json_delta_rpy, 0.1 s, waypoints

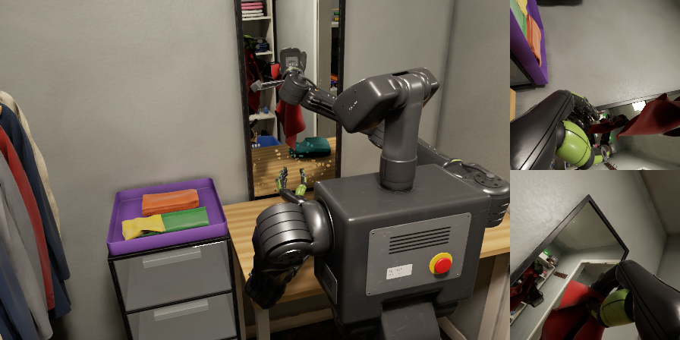R 615 38 1385, 89 -26 -38, 36 -10 93, 0, tips 17 44 122, 21 57 125, 4 55 124, -13 52 121, -27 54 109. L 573 40 1046, 70 -33 64, -43 -90 0, 41, tips 15 -19 125, 21 -75 126, 4 -75 125, -13 -76 122, -27 -78 109. Base. Camera -583 387 1580, 90 -17 -40, -21 -98 -6

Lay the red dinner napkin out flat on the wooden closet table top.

{"right": {"position": {"x": 0.0, "y": -0.2, "z": 0.1}, "thumb": {"thumb_x": 0.5, "thumb_y": 9.3, "thumb_z": -3.8}, "index": {"index_x": -1.0, "index_y": -8.6, "index_z": -3.3}, "middle": {"middle_x": 0.1, "middle_y": -1.6, "middle_z": -0.7}, "ring": {"ring_x": 0.0, "ring_y": 0.9, "ring_z": 0.0}, "little": {"little_x": 0.0, "little_y": 0.9, "little_z": 0.0}}, "left": {"position": {"x": 15.0, "y": -10.4, "z": 25.3}, "rotation": {"roll": -1.3, "pitch": -3.5, "yaw": 5.5}, "thumb": {"thumb_x": 0.1, "thumb_y": -0.2, "thumb_z": 0.0}, "index": {"index_x": -0.1, "index_y": 0.3, "index_z": 0.0}, "middle": {"middle_x": 0.0, "middle_y": 0.5, "middle_z": -0.1}, "ring": {"ring_x": 0.0, "ring_y": 0.3, "ring_z": 0.0}, "little": {"little_x": -0.1, "little_y": 0.4, "little_z": 0.0}}, "base": {"forward": 0.0, "left": 0.2, "turn_left": 0.0}}
